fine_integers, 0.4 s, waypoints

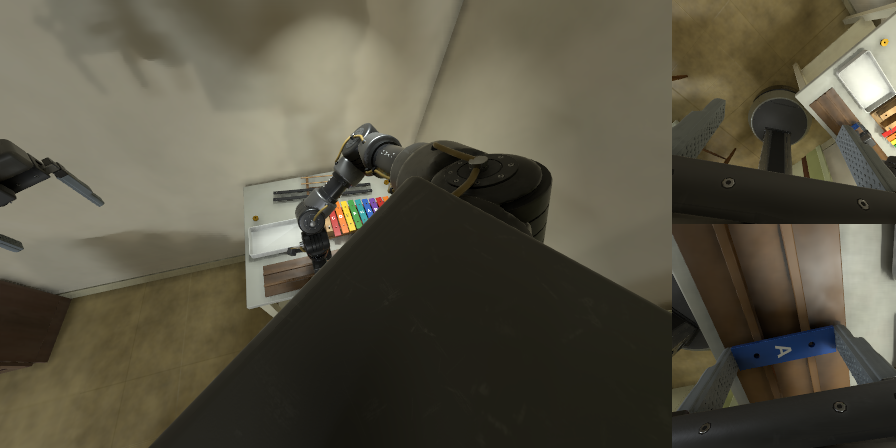R 352 -252 24, 0 0 -100, 82 -57 0, 92. L 589 102 503, 0 0 -100, 0 -100 0, 110. Base. Head -49 57. Camera 96 -52 817, 36 -41 -84, -75 -66 0
35183,-25237,2391,27812,14515,-5,9235,58945,10196,50324,-31415,2,4,11000,0,0,0,-8508,10007

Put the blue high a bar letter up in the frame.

35197,-25252,2979,27913,14531,170,7826,58968,10243,50272,-31416,2,1,11000,1,-5,1,-8489,10008
